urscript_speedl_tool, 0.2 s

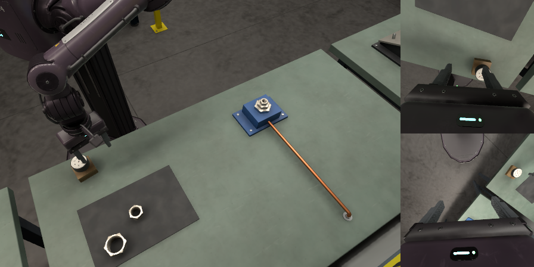R -639 445 476, 0 100 0, 94 0 -35, 110. L -303 680 398, 1 100 0, -74 1 -67, 70. Base. Camera 1642, 0 83 56, 100 0 0

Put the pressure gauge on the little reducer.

speedl(in_tool([-0.002, -0.001, 0.000, 0.00, 0.00, 0.00]), a=5) # right
rq_move(0) # right
speedl(in_tool([-0.109, 0.144, 0.019, -0.01, 0.02, -0.92]), a=5) # left
rq_move(93) # left
set_base([0.000, 0.000, 0.00])
